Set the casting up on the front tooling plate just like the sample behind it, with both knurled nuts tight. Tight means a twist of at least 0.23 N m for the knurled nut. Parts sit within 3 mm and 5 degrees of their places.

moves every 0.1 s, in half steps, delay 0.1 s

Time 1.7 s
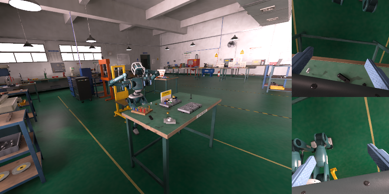C516 R422598708500600500419500442110e357575730 L504589722500600500581501559110e546551782

hold
R500494500 L500494500
R500482500e500482500 L500482500e500482500
R500464500e500464500 L500464500e500464500
R500452500e499450502 L500452500e500454500
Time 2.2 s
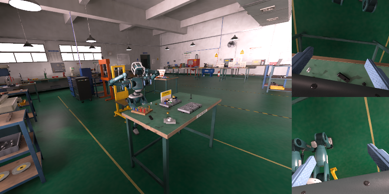C516 R422595708500600500419500442110e357573730 L504586722499600500581501559110e545550782

R500446500e501444506 L500446500e497452500
R500450500e500448503 L500450500e497454500
R500458500e500458500 L499458502e500458500
R500466500e500468497 L500466500e503460500
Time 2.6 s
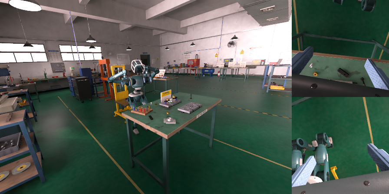C516 R422584708500600500419500442110e357562731 L504575722499600500581501559110e545540782

R500478500e500482493 L500478500e506468499
hold
hold
R500500500
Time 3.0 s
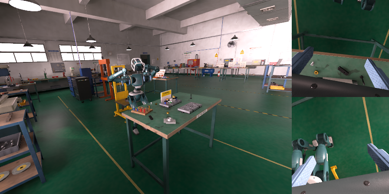C516 R422581708500600500419500442110e357557730 L504572722500600500581500559110e546534782

hold
hold
B502499498
B508495492
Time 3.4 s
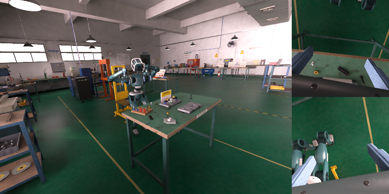C516 R422580708500600500419500442110e357557730 L504572722499600500581501559110e546534782

B517489484
B527482475
B535477467
B541472460
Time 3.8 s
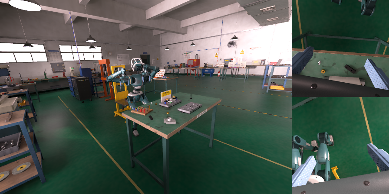C516 R416580700500600499416500446110e354557727 L499572710499600500584501554110e545534771

B547467454
B552464450
B556462446
B556461445
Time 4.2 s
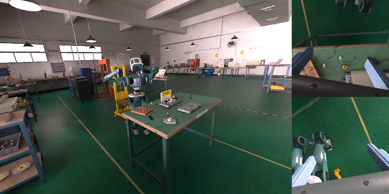C516 R401580682500600500409500459110e343557718 L484572681499600500591501542110e538534736

B556460445
B554461446
B553463448
B549467452
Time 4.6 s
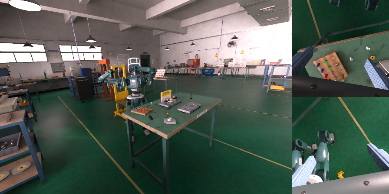C516 R379580665500600500404500474110e328557709 L461572650499600500596500527110e523534696

B544470458
B537475464
B529481472
B521487480
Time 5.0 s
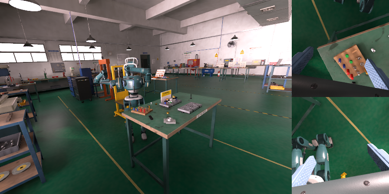C516 R362581653500600500401500485110e315557703 L441572629500600500599500515110e508534666

B511493489
hold
hold
hold
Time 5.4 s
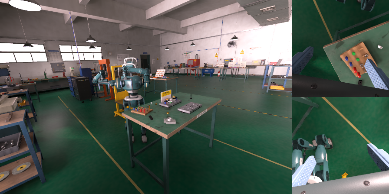C516 R358580652500600500401500488110e311557702 L436572625500600500599500512110e502534657

hold
hold
hold
hold
B507504500
